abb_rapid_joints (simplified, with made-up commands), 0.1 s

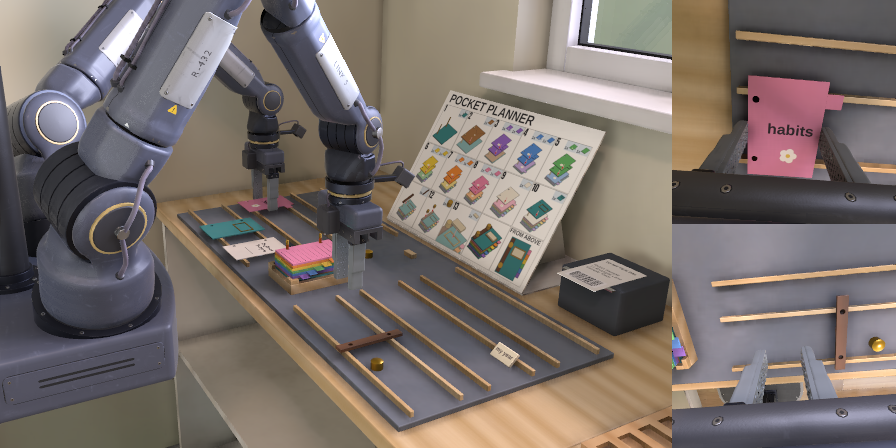R joints -12 31 -8 114 -25 40 25, 415 -177 91, 0 1 -100, 1 -100 -1, 33. L joints 18 46 -5 81 -21 47 -7, 520 377 28, -1 0 -100, 1 -100 0, 69. Torso joints 480. Base. Camera -88 -1059 552, 45 82 -35, 88 -48 1
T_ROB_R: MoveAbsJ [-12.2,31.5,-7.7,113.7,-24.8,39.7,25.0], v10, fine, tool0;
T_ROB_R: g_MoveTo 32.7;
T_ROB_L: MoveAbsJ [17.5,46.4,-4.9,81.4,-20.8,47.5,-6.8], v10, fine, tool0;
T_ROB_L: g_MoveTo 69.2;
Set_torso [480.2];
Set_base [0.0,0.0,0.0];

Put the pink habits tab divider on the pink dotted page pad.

T_ROB_R: MoveAbsJ [-5.1,30.0,-9.3,115.4,-26.0,36.8,18.0], v400, fine, tool0;
T_ROB_L: g_MoveTo 61.1;
Set_base [0.0,-0.1,0.0];
